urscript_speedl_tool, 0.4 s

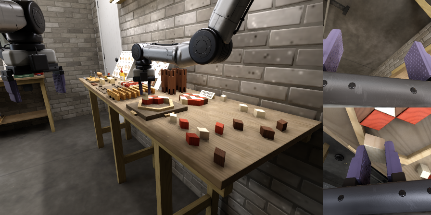R -81 183 799, 0 100 -1, 100 0 5, 25. L -318 96 450, 0 100 0, 57 0 82, 94. Base. Camera 274, -1 31 95, 100 3 0

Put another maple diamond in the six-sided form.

speedl(in_tool([0.012, -0.007, 0.001, 0.00, 0.00, 0.01]), a=5) # right
rq_move(255) # right
speedl(in_tool([0.000, 0.000, 0.000, 0.00, 0.00, 0.00]), a=5) # left
rq_move(0) # left
set_base([0.000, 0.000, 0.000])
